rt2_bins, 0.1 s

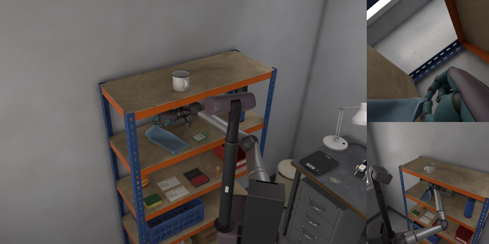R 365 593 424, 4 60 -80, -37 75 55, 0, tips 17 35 106, 19 50 108, 7 44 67, -10 42 59, -21 41 53. Camera -1062 102 1429, 81 19 -55, 23 -97 0

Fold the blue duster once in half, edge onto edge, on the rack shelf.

0 137 130 120 127 124 122 255 128 128 128 128 128 128 128 128 128 128 128 128 128 128 128
